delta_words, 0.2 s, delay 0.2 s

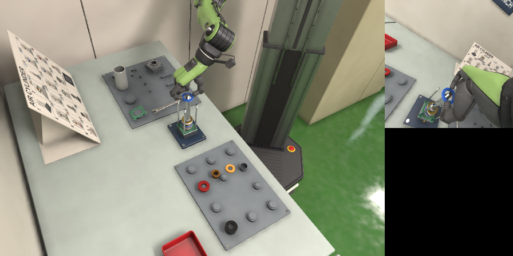R 5 708 714, -1 100 -3, -92 -2 -39, 20, tips 17 21 107, 17 70 108, 6 44 67, -10 42 60. Base. Camera 881, 2 77 64, 100 -3 0

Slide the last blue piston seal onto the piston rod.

R right 1 tipnear 1 cw 1 tipright 1 close 3t500501499i501496499m500500500r500499500 B500500500
